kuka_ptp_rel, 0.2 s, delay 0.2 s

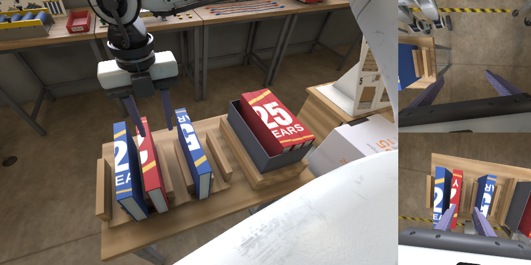R joints 118 23 -110 97 -66 80 77, 444 -82 238, 0 -1 -100, -16 -99 1, 54. L joints 112 53 -97 80 -79 102 -153, 508 360 300, 0 0 -100, 0 100 0, 128. Torso joints 384. Base. Head -28 49. Camera 139 -36 558, 57 -31 -76, -47 -88 0

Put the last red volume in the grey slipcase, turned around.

R: PTP_REL {A1 -0.61, A2 -1.06, A3 -0.06, A4 -0.77, A5 -0.28, A6 -0.36, A7 0.31}
L: PTP_REL {A1 0.00, A2 0.06, A3 0.00, A4 -0.01, A5 0.00, A6 -0.01, A7 -0.06}
